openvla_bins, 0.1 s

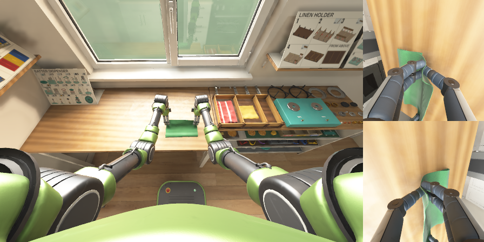R 109 17 956, -8 83 56, -1 56 -83, 0, tips 0 -3 146, 12 4 146, -12 5 147. L -109 17 956, 8 83 56, 1 -56 83, 0, tips 0 3 146, 12 -5 147, -12 -4 146. Base. Head 0 58. Camera 1646, 0 -53 -85

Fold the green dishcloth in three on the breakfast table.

128 128 129 130 128 128 0 128 128 128 128 128 128 128 128 128 128 128 129 130 127 128 0 128 128 128 128 128 128 128 128 128 128 128 128 128 128
